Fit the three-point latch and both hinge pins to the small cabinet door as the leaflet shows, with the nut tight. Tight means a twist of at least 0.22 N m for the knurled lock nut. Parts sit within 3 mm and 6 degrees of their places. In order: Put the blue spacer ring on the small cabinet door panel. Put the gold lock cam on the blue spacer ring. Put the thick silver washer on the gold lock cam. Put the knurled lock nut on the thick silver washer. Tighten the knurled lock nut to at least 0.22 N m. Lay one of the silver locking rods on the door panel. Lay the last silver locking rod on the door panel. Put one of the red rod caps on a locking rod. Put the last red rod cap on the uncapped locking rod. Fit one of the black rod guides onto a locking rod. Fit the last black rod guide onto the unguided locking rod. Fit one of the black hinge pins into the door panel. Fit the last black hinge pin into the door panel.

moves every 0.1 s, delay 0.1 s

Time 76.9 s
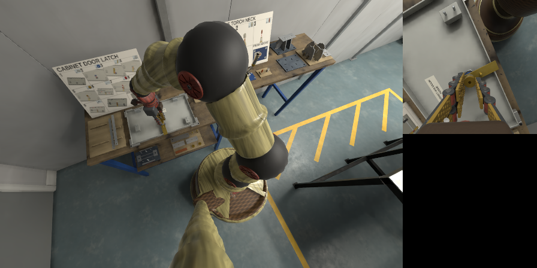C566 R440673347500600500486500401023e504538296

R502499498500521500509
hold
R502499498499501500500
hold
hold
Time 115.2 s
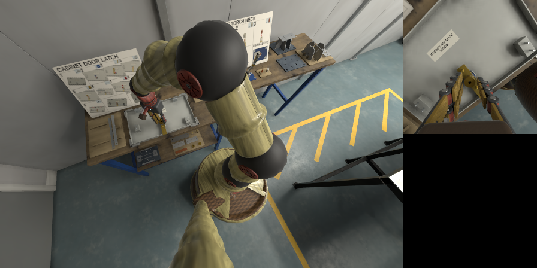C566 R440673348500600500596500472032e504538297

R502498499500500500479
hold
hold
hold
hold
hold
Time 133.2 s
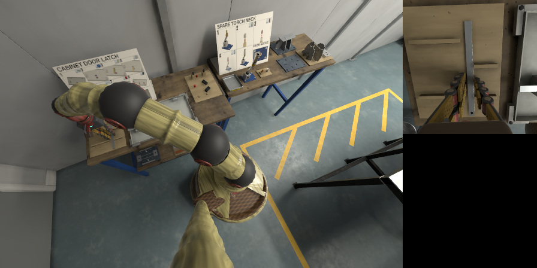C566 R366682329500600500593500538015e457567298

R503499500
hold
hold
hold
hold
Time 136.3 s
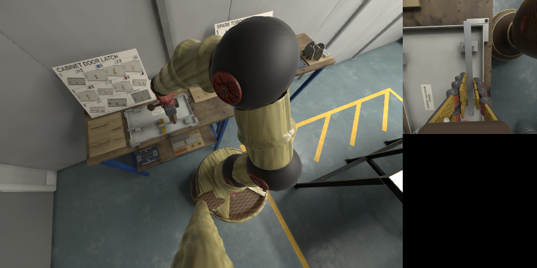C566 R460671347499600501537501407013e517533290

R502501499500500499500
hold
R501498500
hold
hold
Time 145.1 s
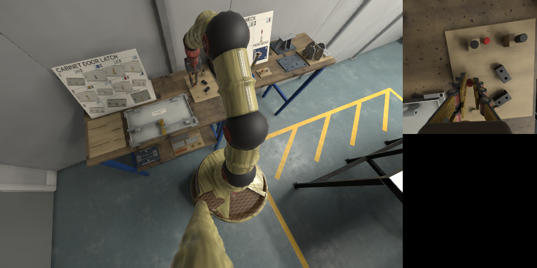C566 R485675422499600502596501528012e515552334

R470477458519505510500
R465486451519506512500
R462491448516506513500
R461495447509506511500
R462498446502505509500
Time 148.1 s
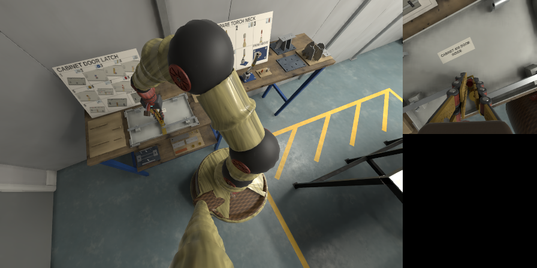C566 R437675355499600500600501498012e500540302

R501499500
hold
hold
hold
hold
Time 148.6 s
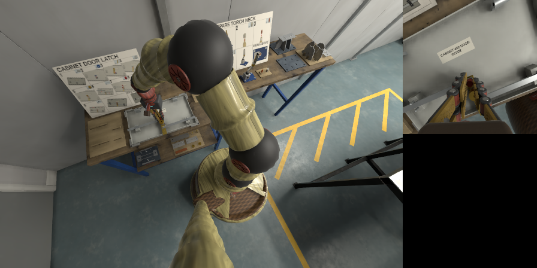C566 R437675355500600499600500498012e500540302

hold
R501498500
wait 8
R501498500500500500510
R501498500500500500508
hold
R501499500501500500500
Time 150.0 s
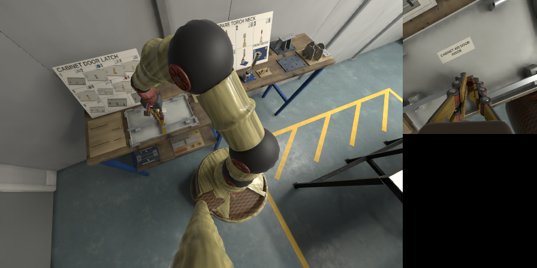C566 R437675355500600499600500498012e500540302

hold
hold
hold
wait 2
R501492499
R502484500
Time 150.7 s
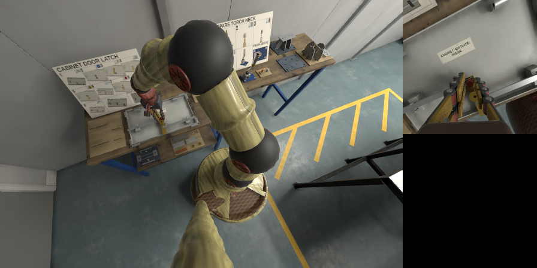C566 R437676355500600500600500498020e500540302

R503472503501501501500
R507464508503504502503
R515466524508511507500
R524475541512518511500
R531485552513522514500
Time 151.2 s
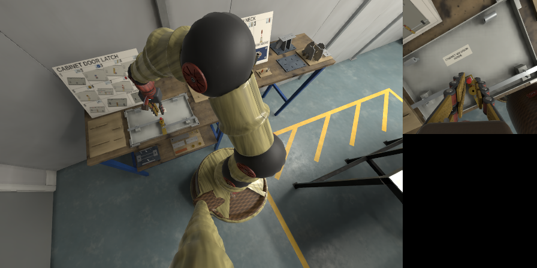C566 R440663359495600506599505491020e508535297

R531490555513523515500
R531494555512524514500
R532495554509524512500
R532496555506523511500
R533497556503523509500
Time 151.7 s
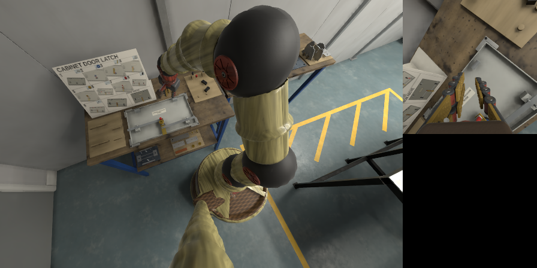C566 R454658387479593530583533456023e519533296

R533499556500523507500
R534500555497524505500
R534502554493524503500
R534503553489523501500
R533504553485523499500
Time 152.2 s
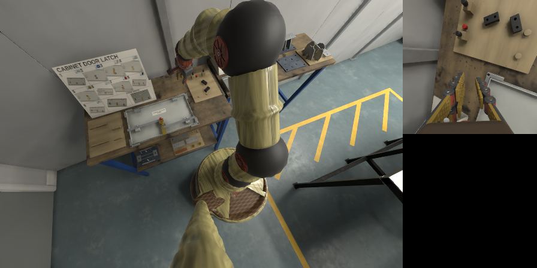C566 R470658415482592535554539426023e519537310

R533506552481523497500
R531508550480523496500e492544569
R529511546481521495500
R522520533486516495500
R515529520492510496500
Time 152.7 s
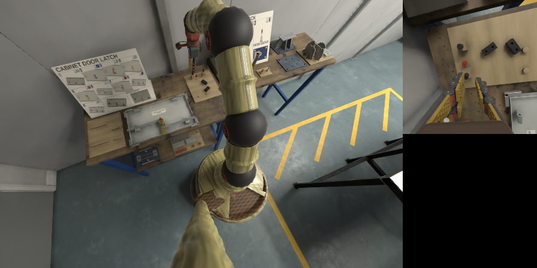C566 R486661441496600507521508402023e516554341

R507529506497505498500
R502520500
R500508499
R499503499
Re497514504
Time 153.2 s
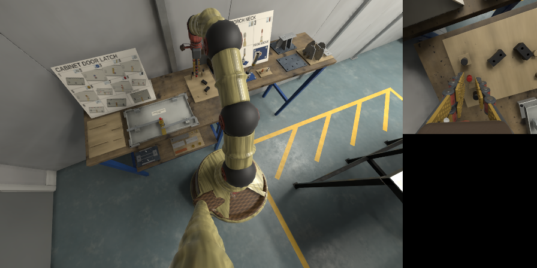C566 R490673446499600500511500401023e515565351

hold
hold
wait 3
R500499498
hold
hold
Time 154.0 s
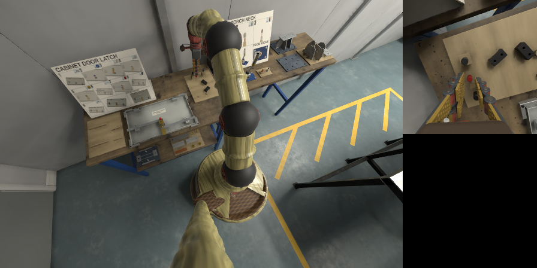C566 R489673447499600500511500401023e515565351

hold
R501501499500498499500
R501505499500495499500
R500509499500494500500
R500511499500494500500
R501511499
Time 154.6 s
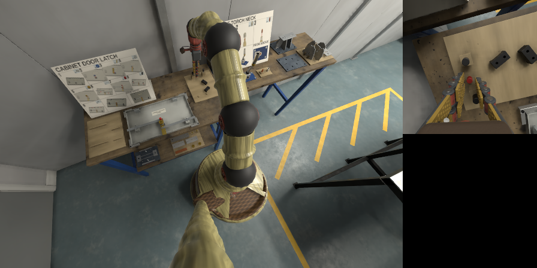C566 R489676447500600500518500402023e514566352

R500509499
R500504499
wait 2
R501498499500500500483
hold
R500498499
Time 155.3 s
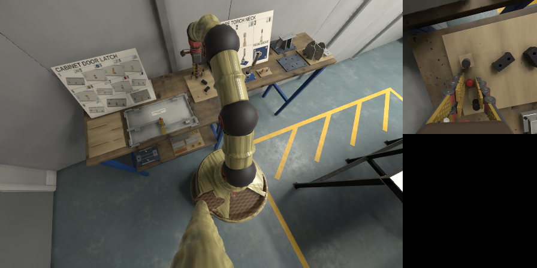C566 R489680447500600500520500402023e514568353

hold
hold
hold
hold
hold
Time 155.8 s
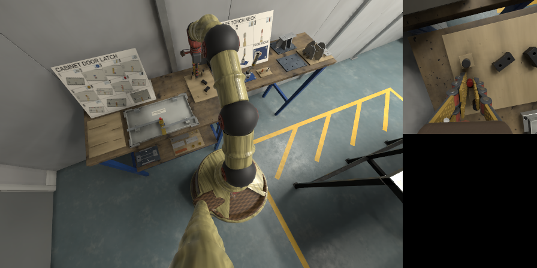C566 R489680447500600500520500402013e514568353

hold
hold
hold
hold
R500492499
R500483499
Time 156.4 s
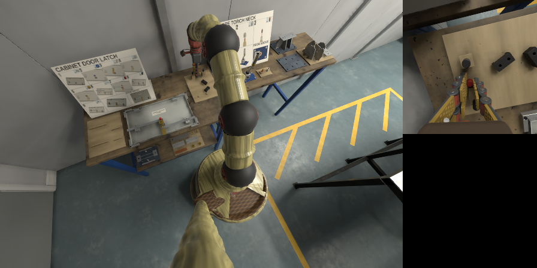C566 R489680447500600500520500402012e514568353

R500468498
R499458495501498500500
R492456481506490502500
R485464466512481504500
R479475455516475504500
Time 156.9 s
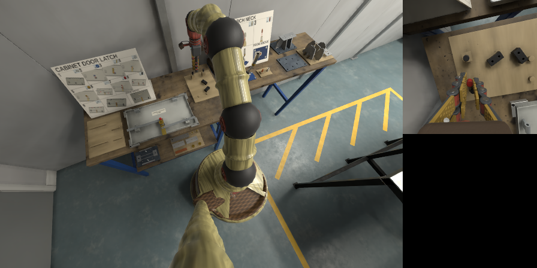C566 R488665444499600503525503403012e515559345

R477486451518473503500
R476494449517472501500
R476495448516471500500
R475495446514470498500
R474495443512470496500e505483456
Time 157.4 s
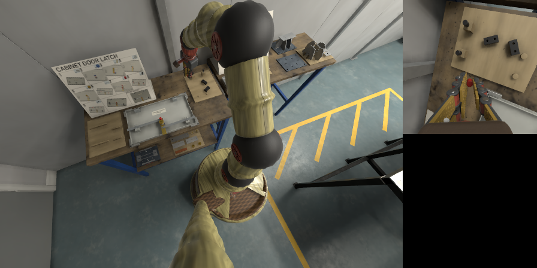C566 R476658420487594531566531432012e519540314

R473496441509469494500
R473497441506468492500
R474500440503468491500
R474501441500468489500
R475501441497469488500
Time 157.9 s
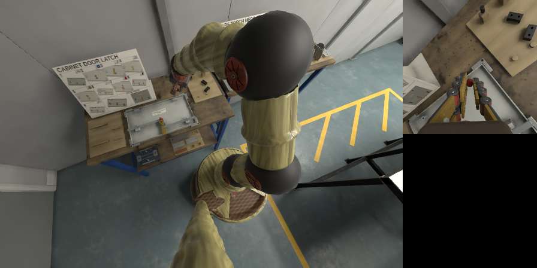C566 R463658390478591537594529483012e523534293

R475502442495470487500
R476502444493470486500
R477504445491470485500
R478504447489471485500
R479506450487473486500
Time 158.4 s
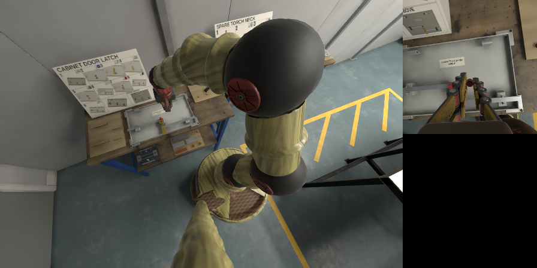C566 R450660360486597520593506535012e521532287

R482515458488477489500
R487525468490483492500
R494525482494490496500
R498518493
R501507499
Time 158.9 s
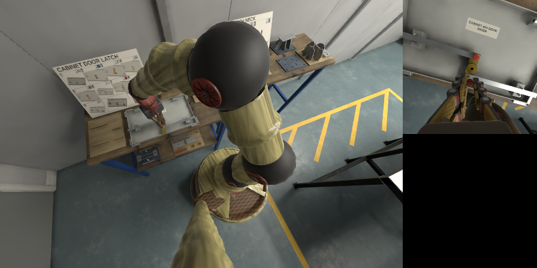C566 R442669341501600502575498566012e509535292

R502501500
hold
hold
hold
hold
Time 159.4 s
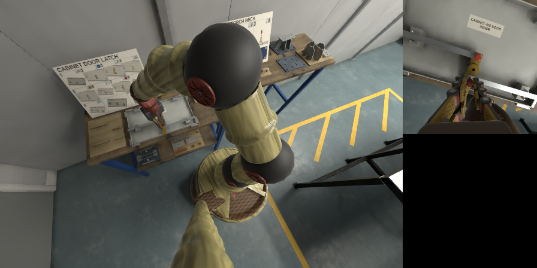C566 R442671341500600501575499566012e508536292

R502498500
R502498501
hold
hold
hold
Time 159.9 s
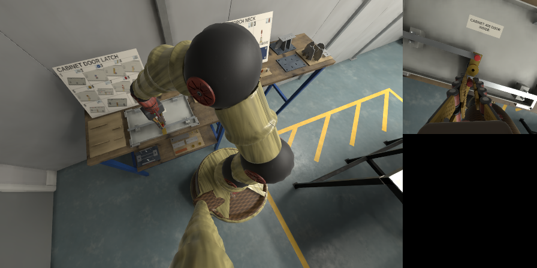C566 R442671341500600501575499566012e508536293

R501499499
R500500499
R499502499
R500503500
R501503500
R501503500
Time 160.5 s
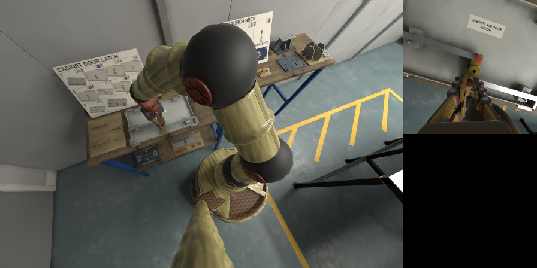C566 R442673341500600501575499566012e507536293

R501503500
R501503500
R502504499
R502504499
R502504499
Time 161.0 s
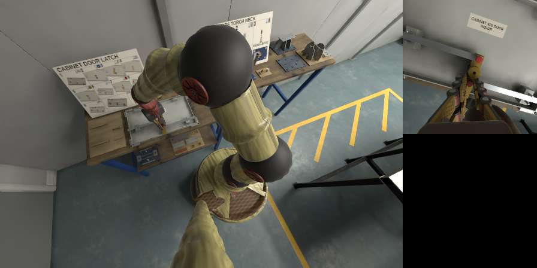C566 R441675341500600501575499566012e506537294

R502506499
R501507500
R501499500
hold
hold
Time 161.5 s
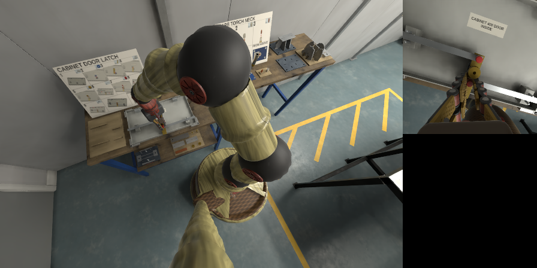C566 R441675342501600501575499566012e505537295

hold
hold
hold
R501499500500500500510
R502499500500500500508
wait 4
R501498499
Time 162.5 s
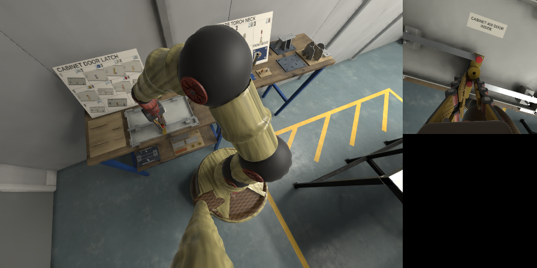C566 R442676342500600501575499566020e505537294

hold
hold
hold
R502492500
R503484502501501501500
R509474509504505504500
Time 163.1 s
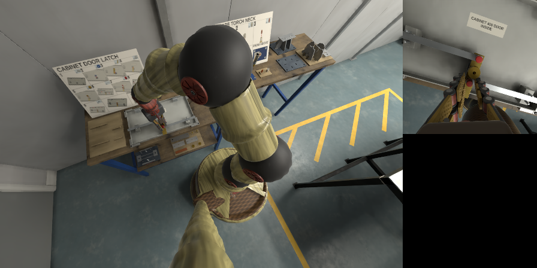C566 R442675341501600501575499566020e506537294

R518469518507510507509
R529474531510517511500
R537484541512523515500
R541491546512526516500
R542493548511526515500
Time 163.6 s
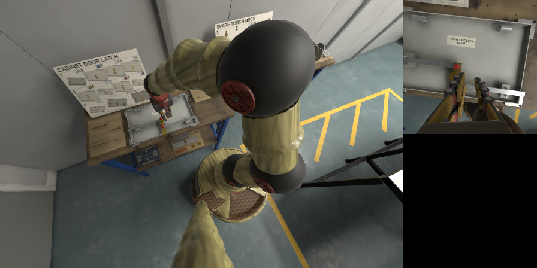C566 R452663354487598515588505548022e521532286

R544495549507527512500
R545496549504527509500
R546499549501527505500
R546501549500528501500
R547502550499529497500
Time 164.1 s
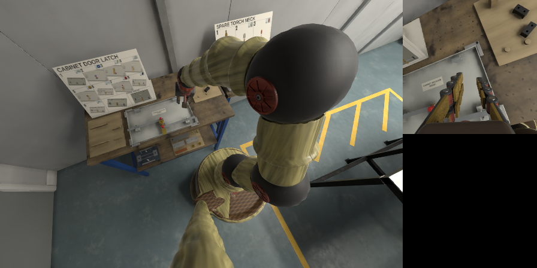C566 R473661379479592533598521504029e528532285

R547503549499529493500
R547505548499530489500
R545507546500530486500
R539513540501526486500
R531519531502520488500
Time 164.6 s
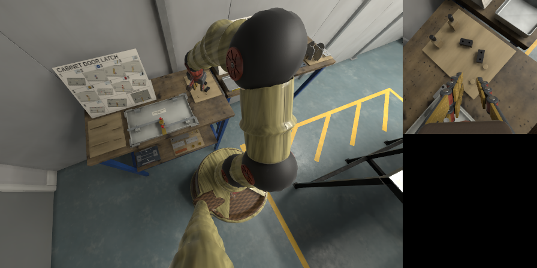C566 R496664404508594534589509454029e523537303

R519520518503512492500
R508516507
R502508500502501498500
hold
hold
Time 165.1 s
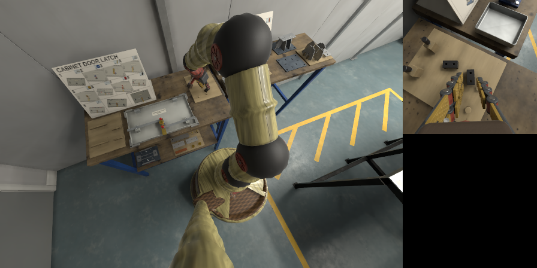C566 R505673413526591533579500438029e518544314

hold
hold
hold
R503503501
R504507503
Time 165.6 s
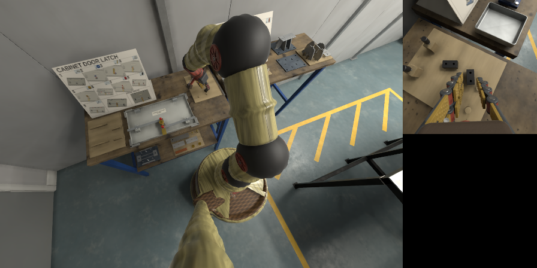C566 R505673413526591533579500438029e518544314

R506510504499499500500
R506510504
R505510504
R503508503
R502504501
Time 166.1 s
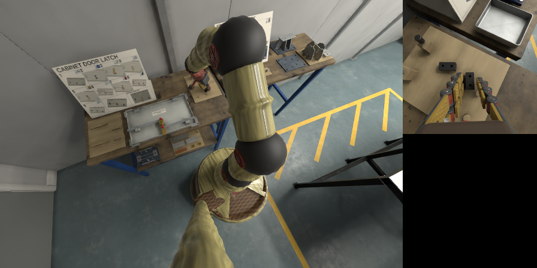C566 R507678415526591533579500439029e518546318

hold
hold
hold
R500498499500500500480
hold
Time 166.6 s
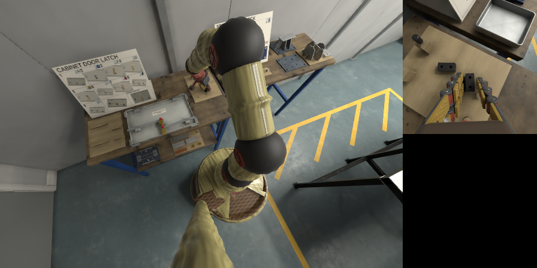C566 R507680415526591533579500439029e518547319

hold
R501499500
hold
hold
hold
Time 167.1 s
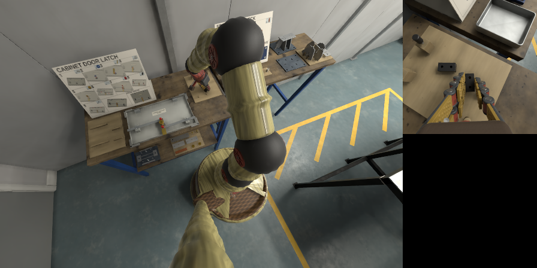C566 R507680415526591533579500439020e517547319

hold
hold
hold
hold
hold
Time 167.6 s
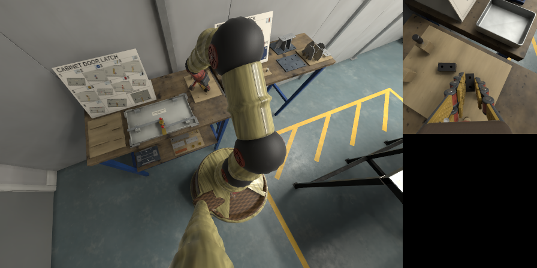C566 R507680415526591533579500439019e517547319

R501492498
R499483497500499501500
R490472492500497503500
R480466485500494506500
R465471474499489510500
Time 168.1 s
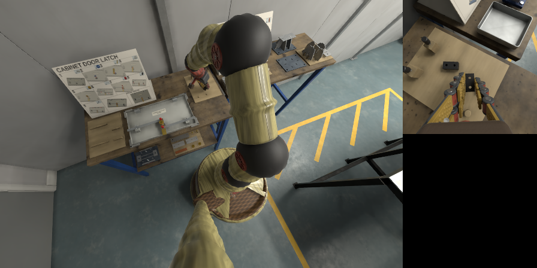C566 R504672413522591534581502441019e519544315

R453482465499484513500
R446490461500482514500
R444494460500481514500
R444495460500481513500
R445496460500482511500
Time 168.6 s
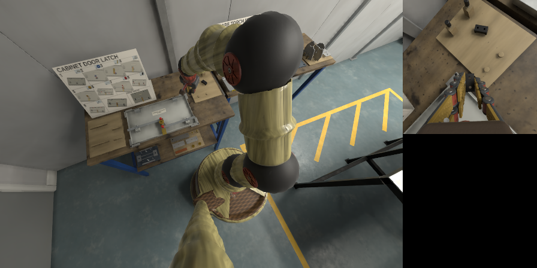C566 R479665395493593536592520467019e522536299

R445496459501483508500
R445497459501483505500
R445498459500483502500
R446499459500484500500
R446500459501484499500
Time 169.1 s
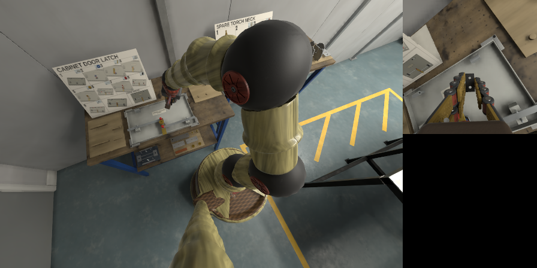C566 R451664375475591533596528495019e521534291

R446501459502485497500
R446501459504485495500
R446502459505486493500
R446503459506486491500
R448504460507487490500
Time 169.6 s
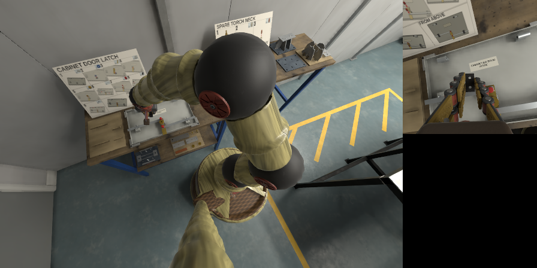C566 R423665354476591533596517521019e511536288

R453505464507488491500
R461507470505490492500
R475509480503493495500
R487509490501496497500
R497505496
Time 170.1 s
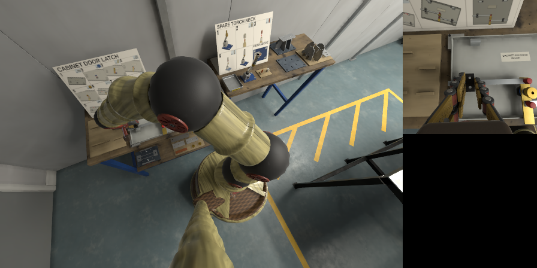C566 R404670339484591539592500538019e494543286

hold
hold
hold
R501499500
R500500501
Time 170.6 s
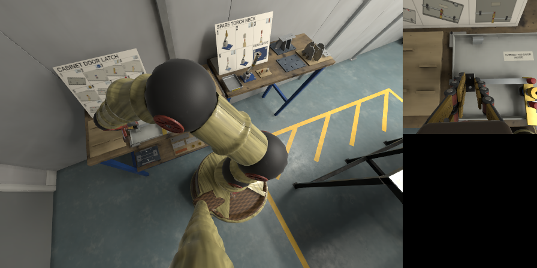C566 R403670339484591538592500539019e493543286

R500501501
R501502501
R502503500
R502503499
R502503499
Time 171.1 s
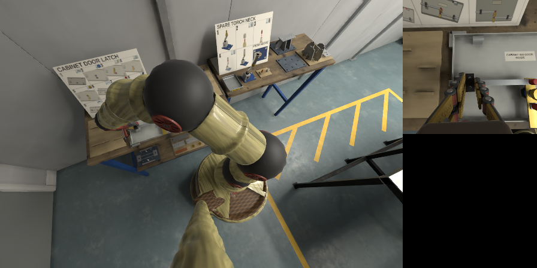C566 R403672339484591538592500539019e492544286

R501503500
R501504500
R501504500
R501503500
R501503500
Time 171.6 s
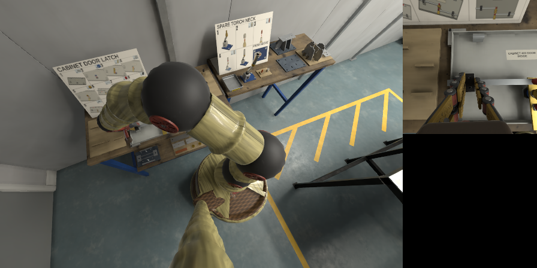C566 R403675339484591538592500539019e491545287

R501505500
R501507500
R501509500500500500500
hold
R500498500
